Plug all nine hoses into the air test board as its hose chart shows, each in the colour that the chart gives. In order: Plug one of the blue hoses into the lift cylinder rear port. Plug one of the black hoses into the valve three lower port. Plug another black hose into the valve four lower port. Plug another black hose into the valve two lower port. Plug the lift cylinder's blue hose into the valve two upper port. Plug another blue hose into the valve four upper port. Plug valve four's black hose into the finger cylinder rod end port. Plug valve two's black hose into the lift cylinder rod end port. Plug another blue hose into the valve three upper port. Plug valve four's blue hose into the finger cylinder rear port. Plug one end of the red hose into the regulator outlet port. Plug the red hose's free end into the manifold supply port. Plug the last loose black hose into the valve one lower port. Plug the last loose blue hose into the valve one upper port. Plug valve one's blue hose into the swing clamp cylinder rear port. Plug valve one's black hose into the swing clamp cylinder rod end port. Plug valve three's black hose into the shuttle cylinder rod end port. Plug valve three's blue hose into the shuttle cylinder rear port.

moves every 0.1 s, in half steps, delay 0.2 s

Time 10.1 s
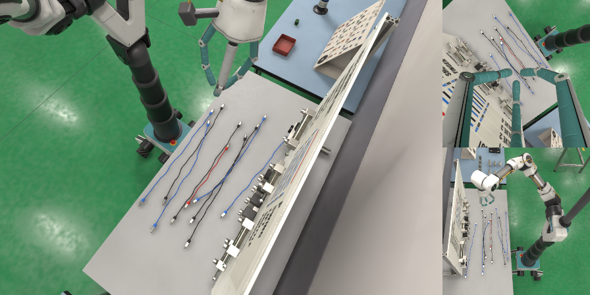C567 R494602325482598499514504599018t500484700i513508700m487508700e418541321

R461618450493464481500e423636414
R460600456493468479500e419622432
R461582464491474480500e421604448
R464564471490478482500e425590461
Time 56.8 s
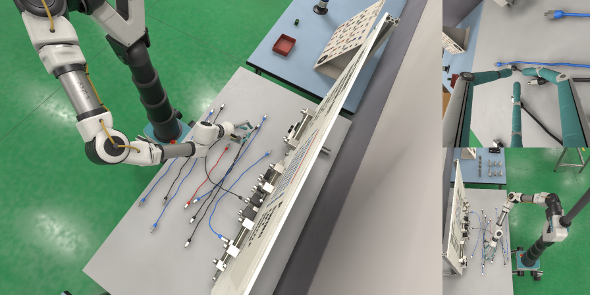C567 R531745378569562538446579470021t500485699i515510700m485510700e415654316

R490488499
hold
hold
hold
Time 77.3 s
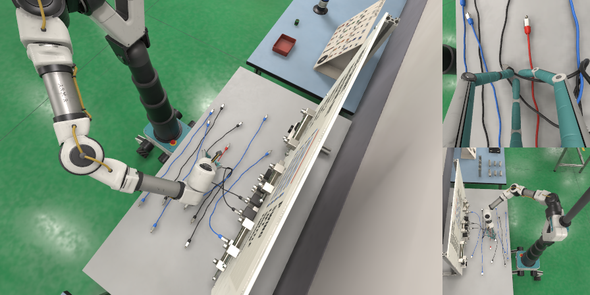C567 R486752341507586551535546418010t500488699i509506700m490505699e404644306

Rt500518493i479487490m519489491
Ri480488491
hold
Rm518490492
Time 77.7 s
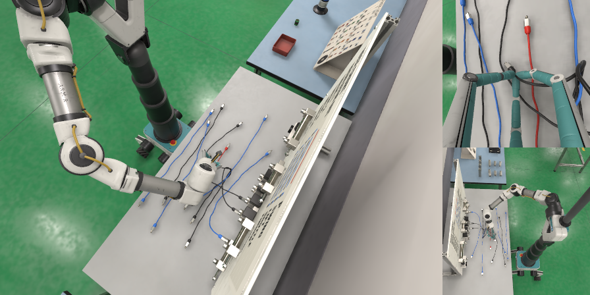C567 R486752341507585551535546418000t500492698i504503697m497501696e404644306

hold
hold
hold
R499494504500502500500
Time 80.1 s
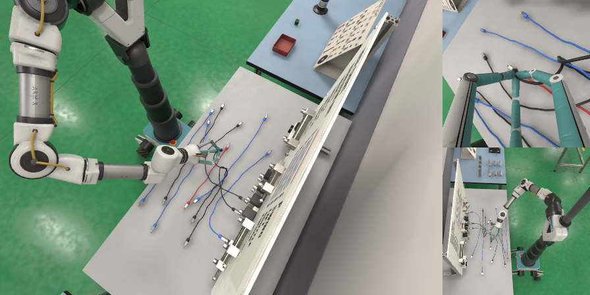C567 R495739347566566536467569435000t500493698i504502698m497501696e373646305

R525476522516546486500e492516511
R525474522516544486500t500516494i480488490m518490491e496522514
R525476522516546488500e497528518
R523476520514546488500e503534521
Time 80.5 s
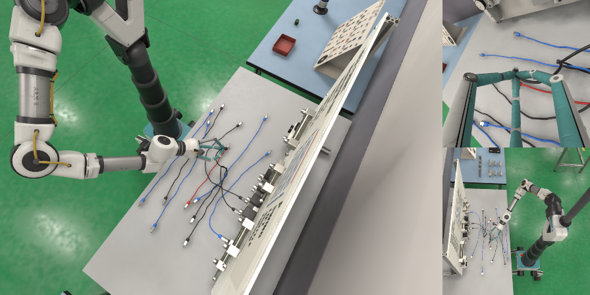C567 R500735349578558523457577452000t500493698i504503698m497501697e371647306

R524476516514546490500m519490491
R523478509513546492500
R522480501513548496500
R521482497514548498500
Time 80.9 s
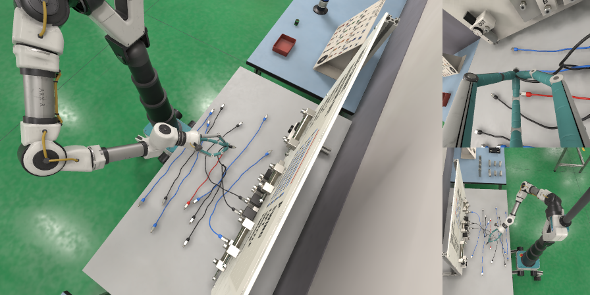C567 R505731350586551507452583471000t500493698i504503698m497502697e373651308

R519484493514548502500
R520486491514548502500
R522484491514548502500
R522484491514548502500
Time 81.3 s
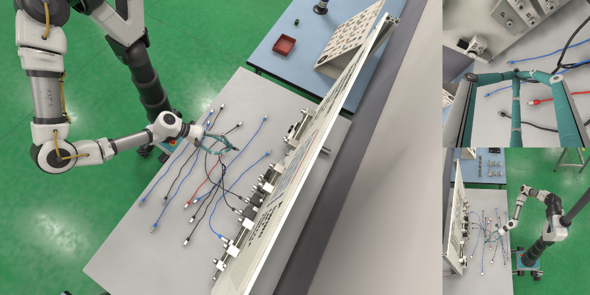C567 R508728348585551488448585491000t500493698i504503698m497502697e376657312

R522482491514548502500
R522484489512546502500
R523484483512544502500
R518492470510538501500
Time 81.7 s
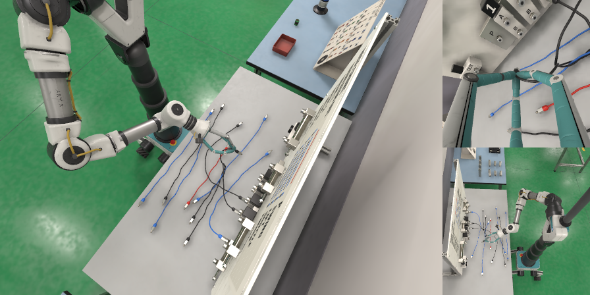C567 R511726344579554470448584513000t500493697i504503698m497502697e382663316

R517498454508528501500
R512508433504518501500
R510514419
R506522416
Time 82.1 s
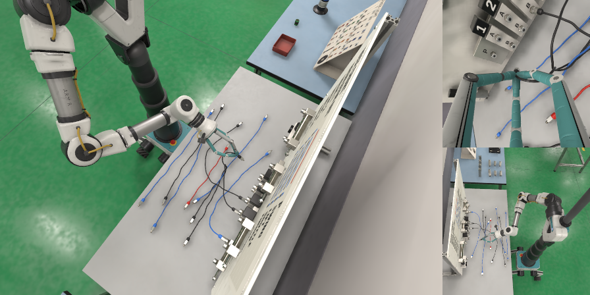C567 R514726338571556459451583528000t500493697i504503698m497502697e388668321

R505528424
R503534436
R502538446
R501540454
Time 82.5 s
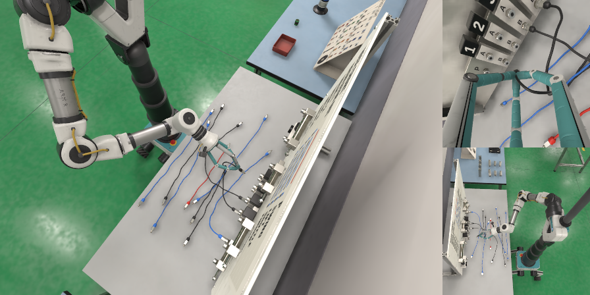C567 R515730324570557457452583529000t500493697i504503698m497502697e387665318

R500540460
R501532468
R501522478
hold
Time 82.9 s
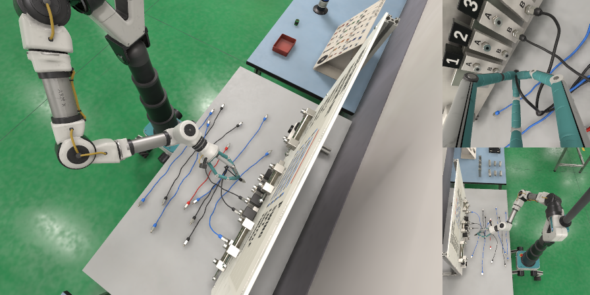C567 R515737316570556457452583529000t500493697i504503698m497502697e386665318

R499504496
hold
hold
hold
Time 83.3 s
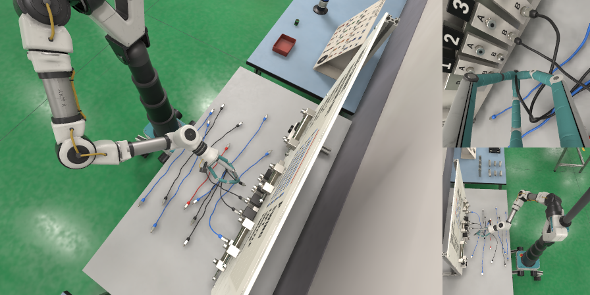C567 R516739314570556457452583529000t500493697i504503698m497502697e386665318

hold
hold
R497490504
R497480506
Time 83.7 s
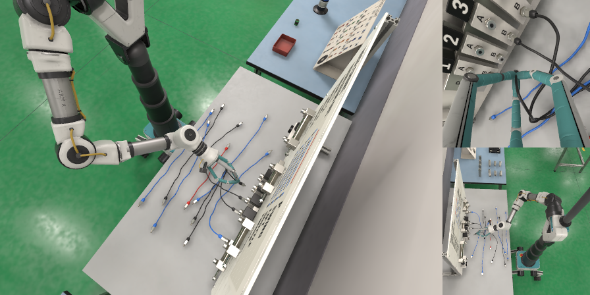C567 R515739314570556457452583529000t500493697i504503698m497502697e385665318

R495464507e492480483
R493452509
R491442509
R491442509
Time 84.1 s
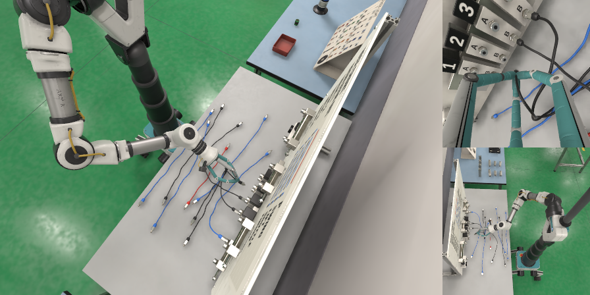C567 R515736314570556457452583529000t500493697i504503698m497502697e385664317

R491440509
R493442509
R493450507
R493462507
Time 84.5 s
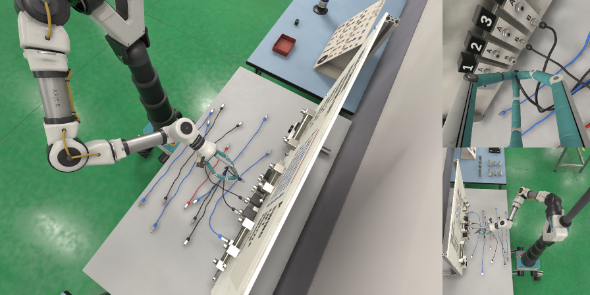C567 R513727315570556457452583529000t500493697i504503698m497502697e383660314

R495476505
hold
hold
hold
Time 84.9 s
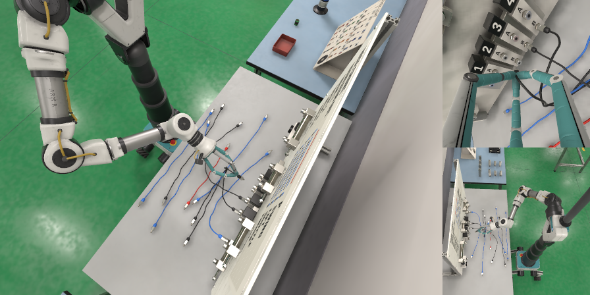C567 R513721316570557457452583529000t500493697i504503698m497502697e382658312

R499496504
hold
Rt500511496i485491493m514492494
Rt500508497i489493495m510494496
Rt500506498i492494496m507496497
Rt500505499i493495497m505497498
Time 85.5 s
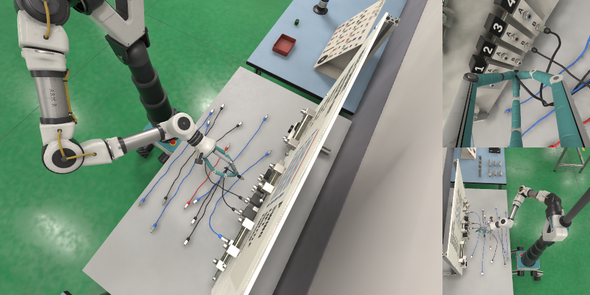C567 R512721316570556457452583529000t500493698i504503698m497502697e382658312

Rt500504499i495496498m505498499
Rt500503499i495497498m504499499
Rt500503499i496497498m503499499
Rm503499499
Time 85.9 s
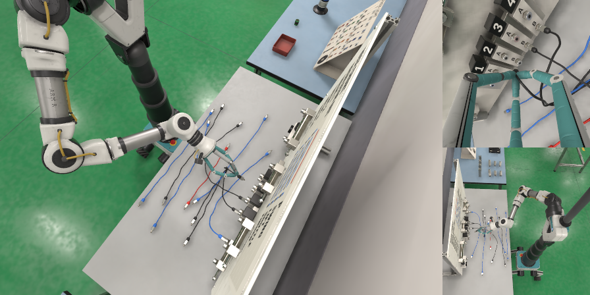C567 R512721316570556457452583529000t500493698i505504699m496502697e382658312

hold
Rt500503500
Rt500504499i494496498m504498499
Rt500510496i487491494m512494495
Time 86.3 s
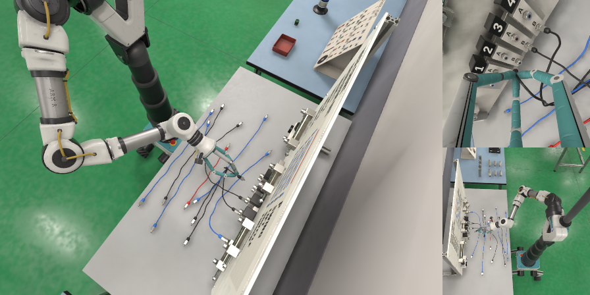C567 R512721316570556457452583529000t500492698i505504699m496502698e382658312

R500498502t500517493i479486489m520489490
R500504502497502493500t500517493i478486489m520489490
R499514504492504489500
R497528506485506480500
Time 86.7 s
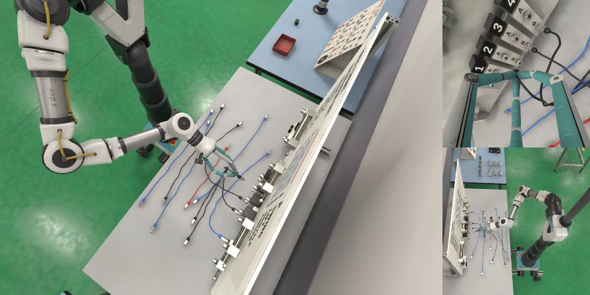C567 R513721316570556457452583529000t500494698i504504698m497502697e382658312

R497538508480508471500
R497546510477510466500
R499550510475510464500
R501552508475510464500
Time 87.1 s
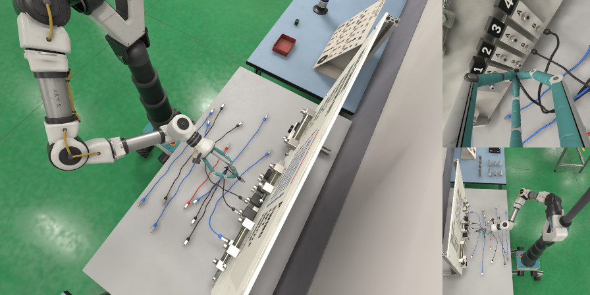C567 R513725316574544450463590524000t500494698i504504698m497501697e381663316

R507554505477508466500
R512556502478508469500
R514554500480506471500
R514546500483506475500
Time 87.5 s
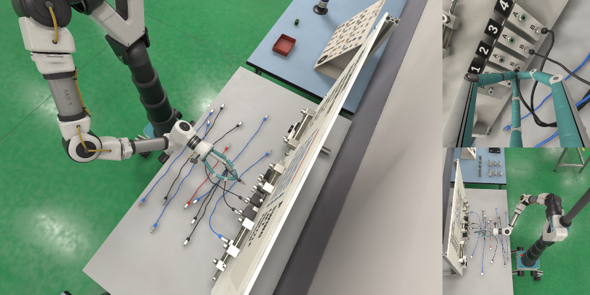C567 R513732315578521441483598512000t500494698i504504698m497501697e384673326

R510534501487504480500
R506520501
hold
hold
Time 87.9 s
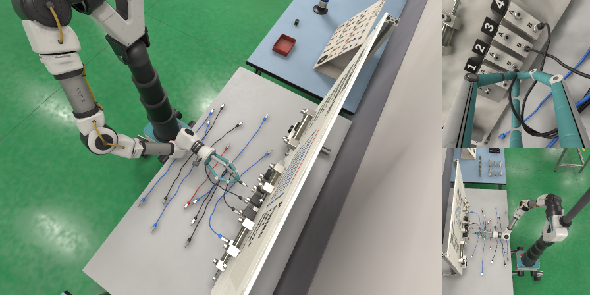C567 R516738315577505437497600503000t500494698i504504698m497501697e393680336

R500498502
hold
hold
hold
R506498501498504500500
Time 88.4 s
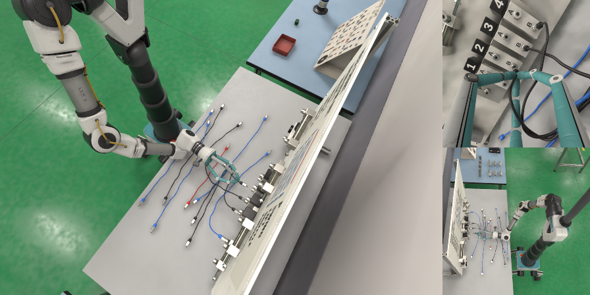C567 R516739315577503437498600502000t500494698i504504698m497501697e395680337

R512498500496508497500
R521498497497512495500
R523498495497514495500
R521498495
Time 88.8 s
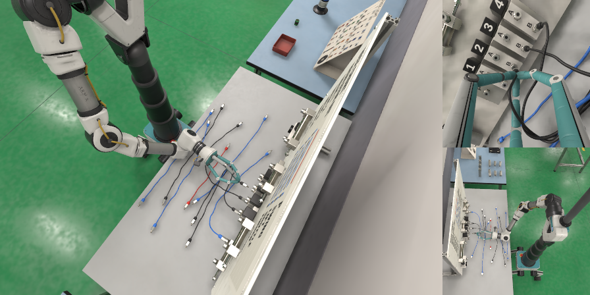C567 R517739314576502435499600502000t500494698i504504698m497501697e396681339

R517498496
R513498494
R513498494
R511500495
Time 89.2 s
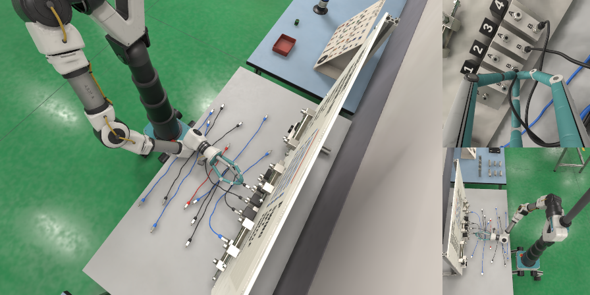C567 R520739313572500431500600501000t500494698i504504698m497501697e401683343

R511500495
hold
hold
hold
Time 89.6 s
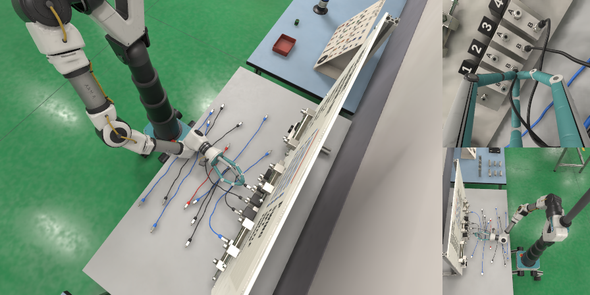C567 R521740312572500431500600500000t500494698i504504698m497501697e402683344

hold
R511498495i479487489
R515496492
R522496491
R524496489
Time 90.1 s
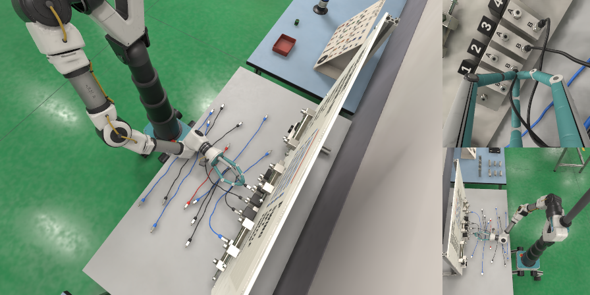C567 R521740312572500431500600501000t500494698i504503698m497501697e403683344

R524496487
R524494485
hold
hold
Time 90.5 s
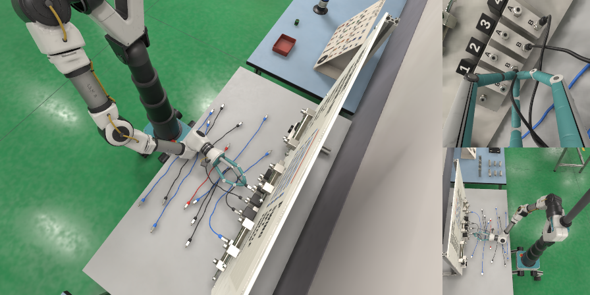C567 R523740311572500431500600501000t500494698i504503698m497501697e405683345

R518494486
hold
hold
R520496489
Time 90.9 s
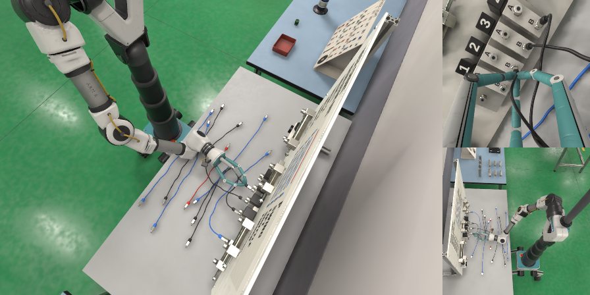C567 R524740311572500431500600500000t500495697i504504698m497502697e405683345

R522498491t500494503i504501502m500500503
R523498493
R525500494
R525498494500500500500t500495502m505497500
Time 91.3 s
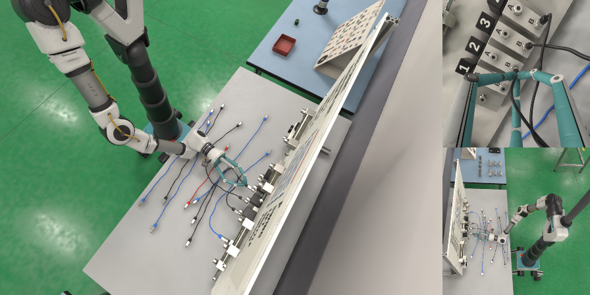C567 R524740311572500431500600500000t500494697i505504698m497502697e406683345

Rm502499499
R523500491t500502500i493495498m510494495
Rm510494495
Ri493496498
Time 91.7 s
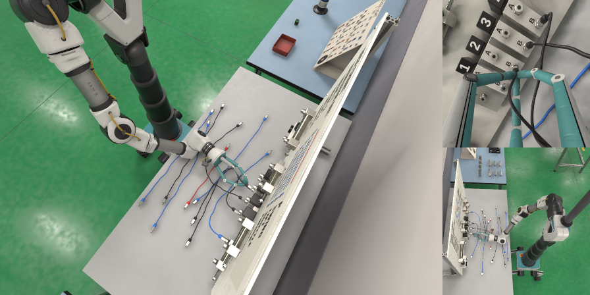C567 R524740312572500431501600500000t500493698i507504698m496502700e407683346

Rt500504499i493496498
R522500489t500505499i491495497m511494495
R522500485t500506498i490494496m512493494
R523500483t500507498i489494496m514492493
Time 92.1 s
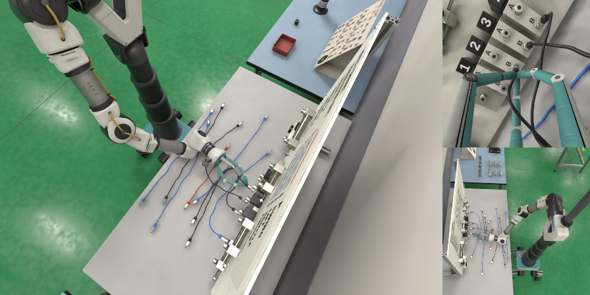C567 R524740312572499430501600500000t500493697i506503698m497502699e408683347

R521500479t500508498i487493496m515491493
R520500477t500508498i486492495m516490492
Rt500509497i485492494m517490491
Rt500510497i483491494m518489491
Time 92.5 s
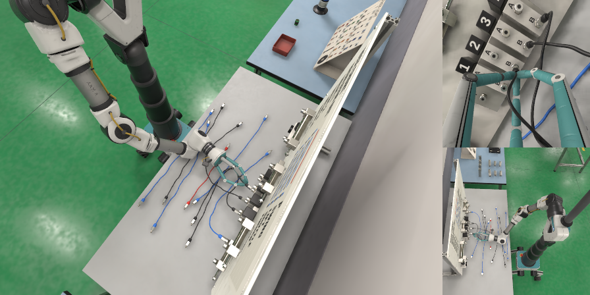C567 R525740312572500431501600500000t500494697i506503697m498502699e408683347

Rt500511497i482490493m520488490
Rt500512496i481490492m521488489
Rt500513496i480489492m522487489
Rt500514495i479488491m523486488
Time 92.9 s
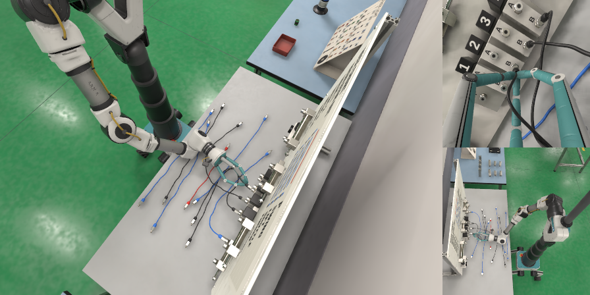C567 R525741312572500431501600500000t500494696i506503697m498502699e407683346

R518498474
R516496472
R515496468
R515496466
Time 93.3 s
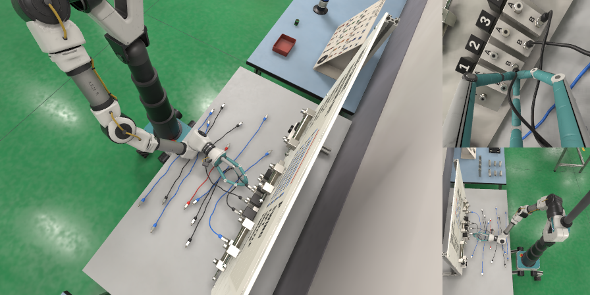C567 R525741312572500431501600500000t500494696i506503697m498501699e407683346

R515494466
Rt500513496
Rt500511497i482490493m520488490
Rt500505500i488494497m514492494
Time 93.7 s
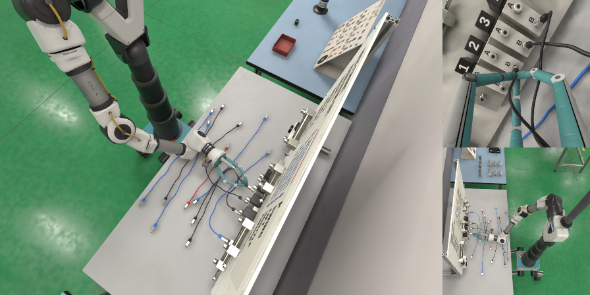C567 R524740311572500431501600500000t500495696i505503697m498502699e406683345

Rt500501502i494497500m508495497
Ri494497499
R513496478t500501501
R509496483
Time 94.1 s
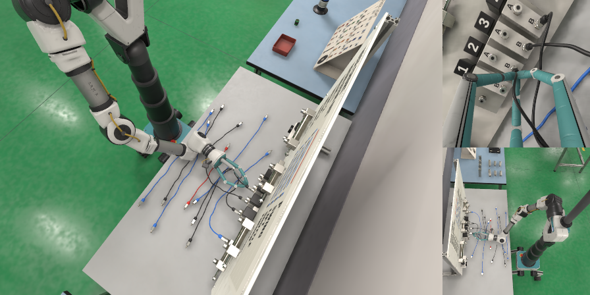C567 R525740310573500431500600500000t500495696i506503697m497502699e406682345

R504494488
R497494495
R492494501
R487494508
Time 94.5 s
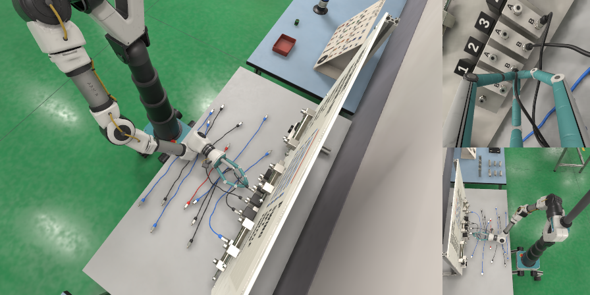C567 R524740310572500431500600500000t500495696i506503698m497503700e406682345

R484494512
Rt500503499i493496497m510494495
Rt500505499i491495497m512493495
Rt500506498i490494496m513492494
